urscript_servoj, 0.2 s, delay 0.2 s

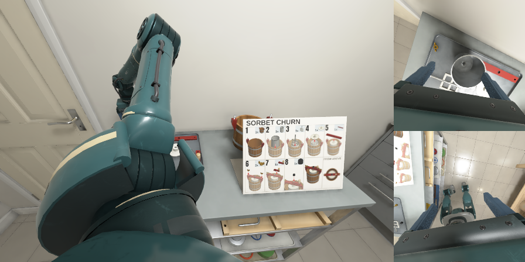R joints 111 31 -66 107 -60 115 -93, 337 -104 376, 0 0 -100, 0 -100 0, 110. L joints 144 45 89 83 -128 -52 -42, 75 752 173, 4 20 -98, 98 -20 0, 110. Torso joints 456. Base. Head 62 35. Camera 71 78 512, 39 73 -57, 88 -47 0
servoj([1.9340, 0.5330, -1.1597, 1.8655, -1.0507, 2.0096, -1.6218]) # right
rq_move(0) # right
servoj([2.5180, 0.7791, 1.5467, 1.4542, -2.2309, -0.9052, -0.7336]) # left
rq_move(0) # left
set_torso([0.456])
set_base([0.000, 0.000, 0.0000])
set_head([1.0835, 0.6022])

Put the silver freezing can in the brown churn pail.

servoj([1.9360, 0.5301, -1.1597, 1.8633, -1.0496, 2.0106, -1.6206]) # right
servoj([2.4879, 0.7491, 1.6229, 1.4907, -2.2389, -0.8563, -0.6949]) # left
